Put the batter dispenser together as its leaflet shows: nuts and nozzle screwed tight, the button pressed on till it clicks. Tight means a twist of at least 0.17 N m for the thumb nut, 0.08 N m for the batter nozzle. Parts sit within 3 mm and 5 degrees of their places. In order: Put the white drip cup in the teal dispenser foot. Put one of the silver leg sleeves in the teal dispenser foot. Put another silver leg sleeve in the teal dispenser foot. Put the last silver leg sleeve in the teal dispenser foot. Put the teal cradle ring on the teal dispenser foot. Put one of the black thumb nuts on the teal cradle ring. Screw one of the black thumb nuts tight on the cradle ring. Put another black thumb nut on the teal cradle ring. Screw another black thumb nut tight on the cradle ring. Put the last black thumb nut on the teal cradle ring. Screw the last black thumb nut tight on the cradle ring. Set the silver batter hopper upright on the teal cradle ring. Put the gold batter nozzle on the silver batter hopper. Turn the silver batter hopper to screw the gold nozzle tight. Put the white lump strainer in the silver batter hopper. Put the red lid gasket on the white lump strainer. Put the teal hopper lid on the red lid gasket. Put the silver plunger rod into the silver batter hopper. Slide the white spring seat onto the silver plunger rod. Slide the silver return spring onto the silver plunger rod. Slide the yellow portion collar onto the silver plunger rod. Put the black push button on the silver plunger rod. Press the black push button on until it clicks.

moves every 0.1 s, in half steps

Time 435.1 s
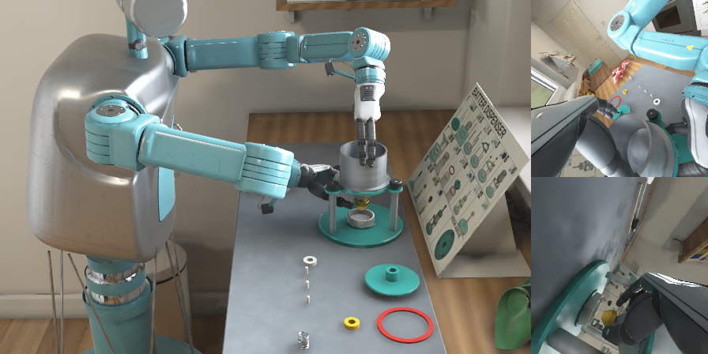C527 R536698614581537455549498587025t515519625i515575626m506544579e489648549 L542666610500600500505500600096t515520619i521387620m504386621e498634683

R451500528m501499496 L499452503
R451500528 L500458500
R451492528m500499498 L500470500
R450478526m500500498e509500534
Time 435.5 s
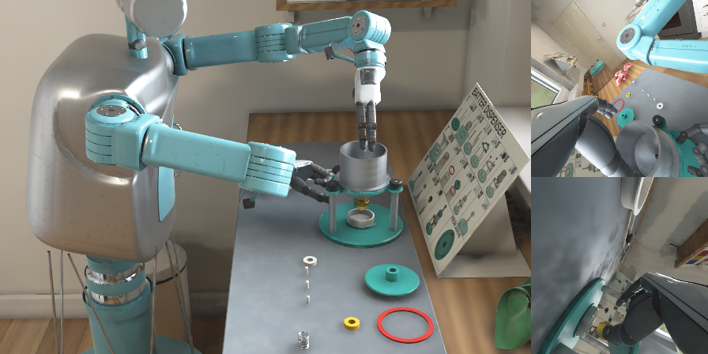C527 R526698620581538456549498587025t515519625i515575626m506544576e491651555 L542658610500600500505500600096t515520619i521387620m504386621e497629681

R452464525m500500499e509490534 L500496500e497490499
R458460524e507488530
R470470516
R486486507
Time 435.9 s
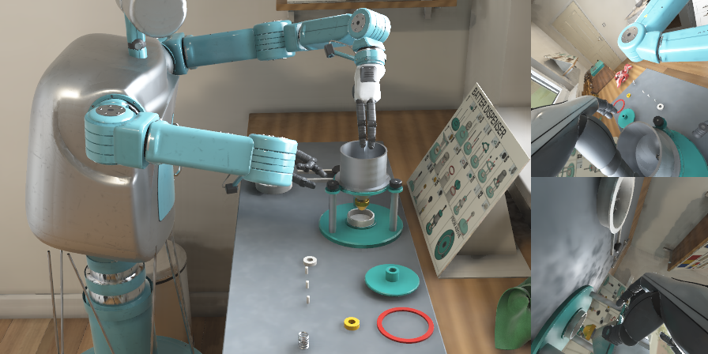C527 R517690624581538456549498587025t515519625i515575626m506544575e492649561 L541657610500600500505500600096t515520619i521387620m504386621e497627681

hold
hold
hold
Lt500499500m500501500
Lt500498501i498502501m499512502
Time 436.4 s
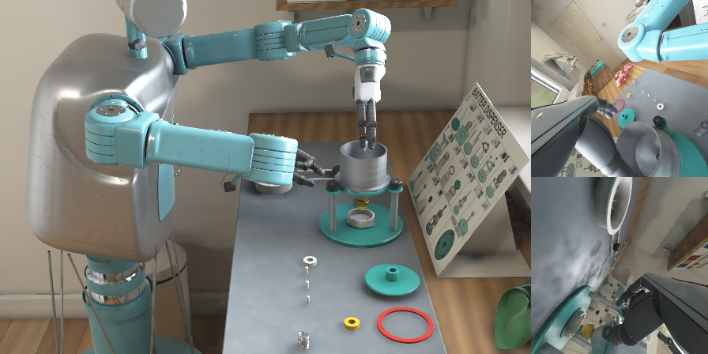C527 R517690624581538455549498587025t515519625i515575626m506544575e492649561 L542657610500600500505500600096t515519619i521387620m504387621e497628681

Lt500496503i496505503m500542493
Lt500494504i495507504m501564469
Lt500494503i496506503m502554455
Lm502527466
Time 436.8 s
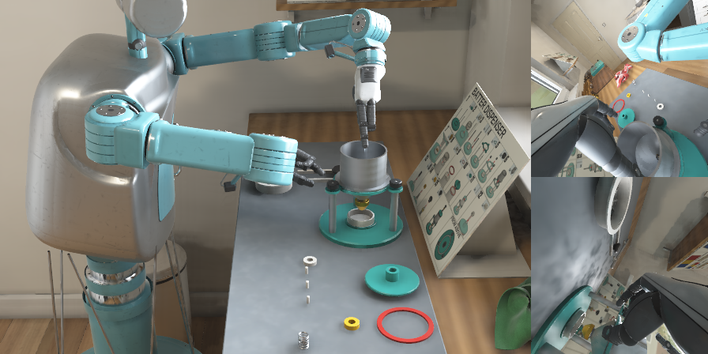C527 R517690624581538455549498587025t515519625i515575626m506544575e492649561 L542657610500600500505500600075t515514622i516393623m505453587e497628681

Lm501507481
Lm500501492
Lm500501495
Rt500499500i500501500
Rt500493501i500508501
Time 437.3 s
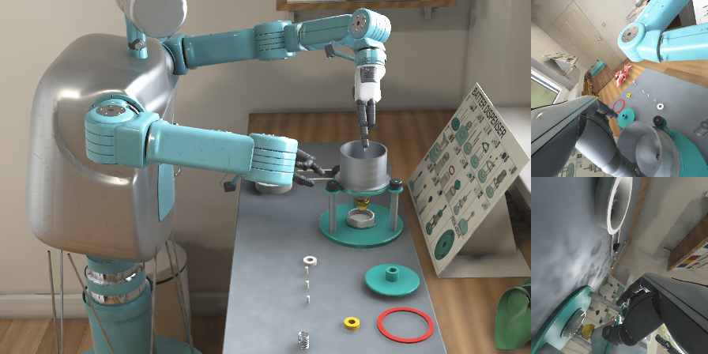C527 R517690624581538455549498587025t515519625i515575626m506544575e492649561 L542657610500600500505500600072t515512623i515394624m506456575e497628681

Rt500483501i500517501
Rt500474499i500526498
Rt500476498
Rt500484497i500514497
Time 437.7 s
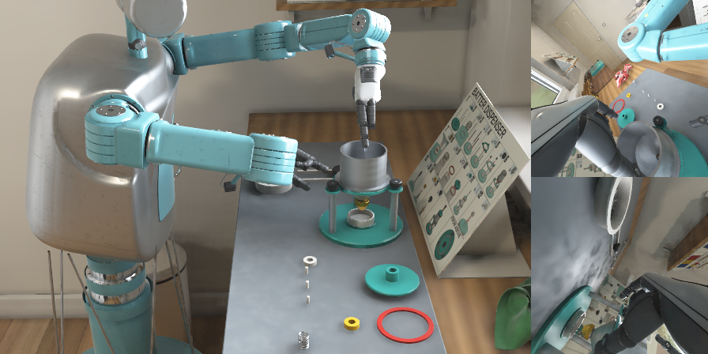C527 R517690624581538455549498587061t515495625i515599625m506544575e492649561 L542657610500600500505500600072t515512623i515394624m506456574e497628681

hold
hold
hold
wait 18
L497500504t500498501i500502501
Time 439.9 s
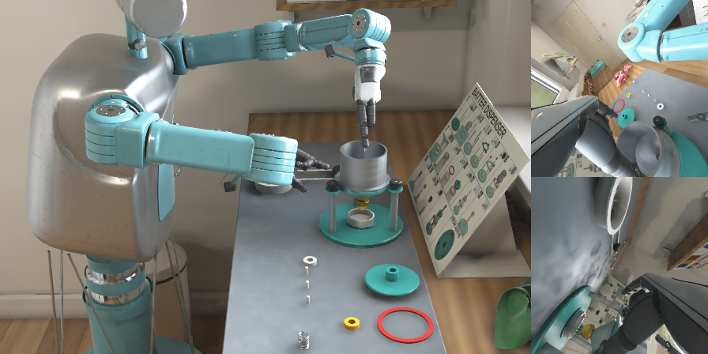C527 R517690624581538455549498587071t515488623i515605623m506544575e492649561 L542657610500600500505500600072t515512623i515394624m506456574e497628681

L484498522
L469498544500502500500t500494502i500502501
L453500565t500495501i500504501
L441500576501504502500t500495501i500504501
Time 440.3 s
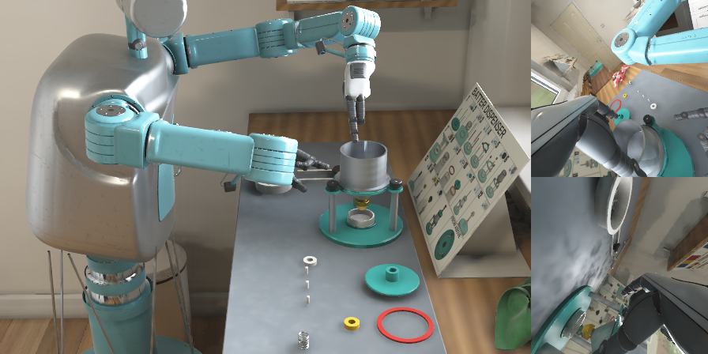C527 R517690624581538456549498587071t515488623i515605623m506544575e492649561 L536657618501600500506500600066t515508624i516398625m506456574e498630695

L433500583501504502500t500496500i500505501e486512611
L432500585501504502500t500496500i500504500e478508609
L430500586501504502500t500496500i500504499e471510603
L432502585t500494500i500503498e464512596
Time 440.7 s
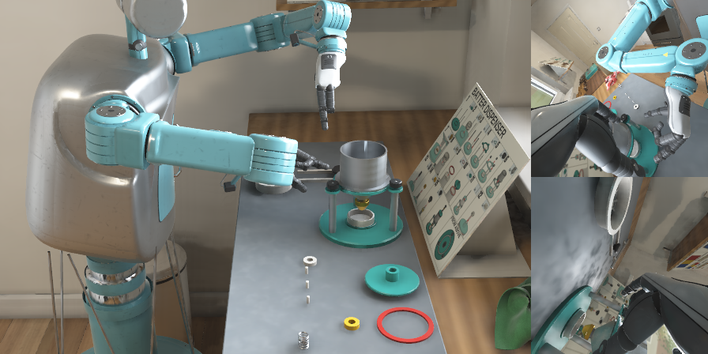C527 R517690624581538456549498587071t515488623i515605623m506544575e492649561 L522657636501600500508500600055t515502625i516408627m506456574e494632718

L433506587499504503500t500496500e455514596
R498500501 L433512587499504503500t500496499i500505491
L441534581501504502500t500494495i499504493
R499500503501500502500t500503501i500496501 L449556570501504502500t500490488i500506489
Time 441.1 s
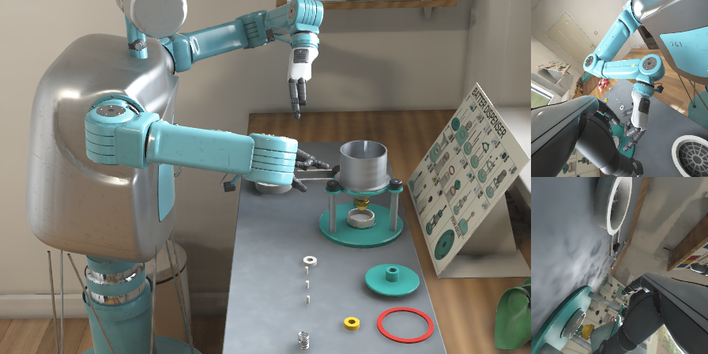C527 R516690625581538456549498587071t515488623i515605623m506544575e492649561 L508661654501600500510500599045t516496624i516415620m506456574e484636737

R492502511505496513500 L458576558501506502500t500489484i500504492
R487504523509492527500t500507502i500493502 L466588552t500491487i500506490
R484506526511490535500t500507502i500493502m500500499 L470592545501504502500t500496492i500504493
R483506527511490535500t500504501i500495501 L469592541501504502500t501494497i501506496
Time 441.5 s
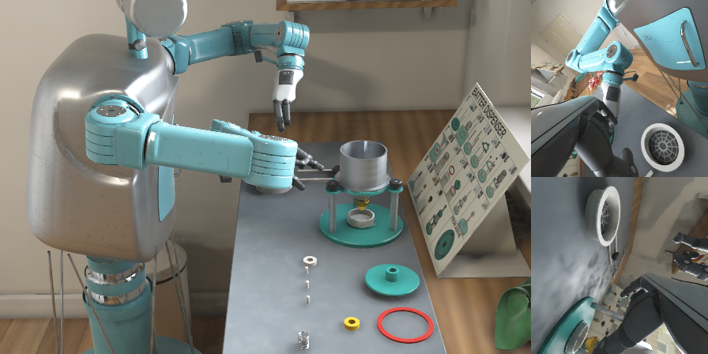C527 R514691629576553462545501589062t515494625i515598625m506544574e492649559 L500678665501600500514500599030t516484608i516421609m506456574e473645749

R483506527511490535500t500504500i500495500e498494488 L469590539t501497499e451524535
R484506526511490535500t500505499 L470588538500504500500t501495500i501505500e451518532
R484506526511490535500t500508499i500497500m500500501 L475572534i500505500
R482506525511490535500t500504500i500494497 L482554525t500497500i500505500
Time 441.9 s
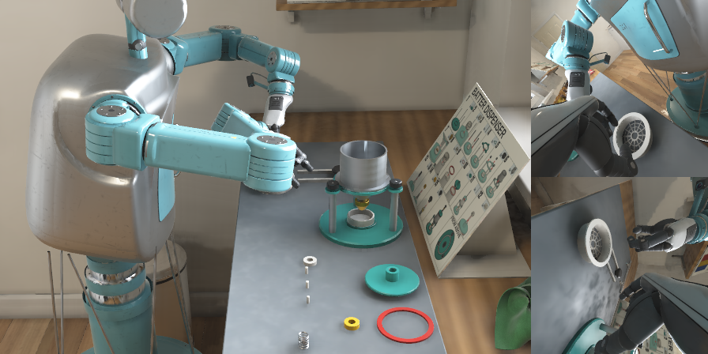C527 R510694635562573472538504593053t515501624i515593626m506544574e491649556 L494696673500600500516500599022t517479607i517427608m506456574e462650756

R483506524511490535500t500503499i500496499 L491528514i501505500
R485508524511492535500t500505494i500495494 L497510504t500498500
R485508524511492535500t500510486i500496492 Li500502500
R484508526513490534500t500506490i500494489 Lt500500499
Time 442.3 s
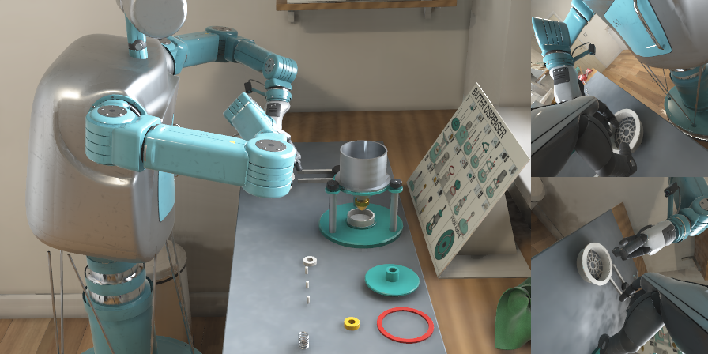C527 R506696640543588482531505595041t515509619i515585620m506544575e491650554 L493700674500600500516500599017t517476607i517432608m506456574e460651757

R484508526513490534500t500505490i501491487 Lt500498499i500503499m500500498
R484510526511490535500t501506492i501494491 Lt500500499i500501500m501500500
R485508528511490535500t501506494i501496495 Lt500498500i500502500m500500499
R485508528510490533500t501507497i501495499e499508507 Li500498501m500500501
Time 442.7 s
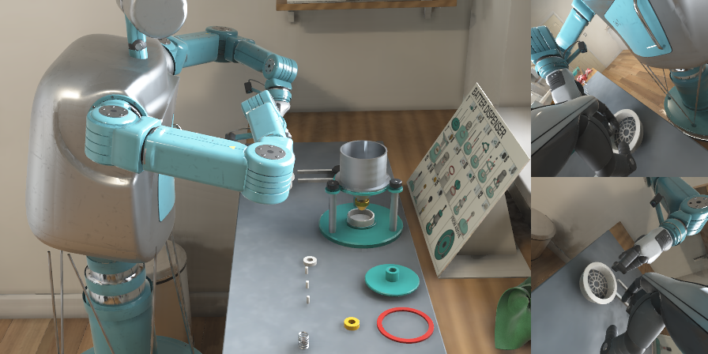C527 R501698647520598492522503597029t516517607i516577608m506544575e490653554 L493700674500600500516500599015t517475606i517433607m507456574e460651757

R484508526512490532500t500506499e499510507
R485510524511492530500i500495500
R491506514507496521500i500495500
Ri500496500
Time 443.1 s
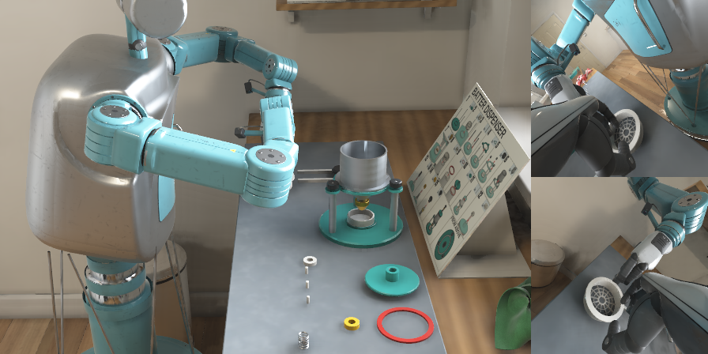C527 R498700652500600500517500599020t516522606i517571607m506544575e490655556 L493700674500600500516500599015t517474606i517432608m506456574e461651757

Rt500501500
Rt501503500
Rt501500500i500498500m500500499
Rt501502499i501496499m500500497
Rt500499500i500499500m499500500
